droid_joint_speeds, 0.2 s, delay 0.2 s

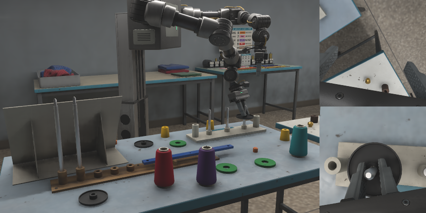R joints 76 -14 -129 69 -66 -24 32, 529 -27 97, 39 -23 -89, -51 -86 0, 20. L joints 91 30 -102 84 -78 2 144, 573 263 273, 0 0 -100, 0 100 0, 110. Torso joints 885. Camera 649 -1589 485, -34 91 -22, 94 35 -2

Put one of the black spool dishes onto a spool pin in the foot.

[-0.05, -0.01, -0.03, -0.07, 0.04, -0.01, -0.04, 0.88, 0.00, 0.00, 0.00, 0.00, 0.00, 0.00, 0.00, 0.00, 0.000]
